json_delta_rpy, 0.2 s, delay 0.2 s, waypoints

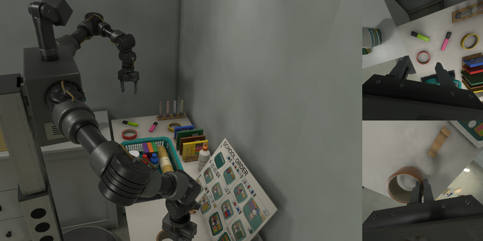R 341 -573 921, 1 0 -100, 59 -81 0, 6. L 441 349 1103, 0 0 -100, 78 -63 0, 69. Base. Camera 37 -1157 1820, 38 77 -51, 91 -42 4

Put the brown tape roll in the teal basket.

{"right": {"position": {"x": 0.4, "y": 19.0, "z": 44.8}, "rotation": {"roll": 0.1, "pitch": 0.2, "yaw": 0.0}, "grip": 0.00}, "left": {"position": {"x": -0.3, "y": 0.4, "z": 0.1}}}
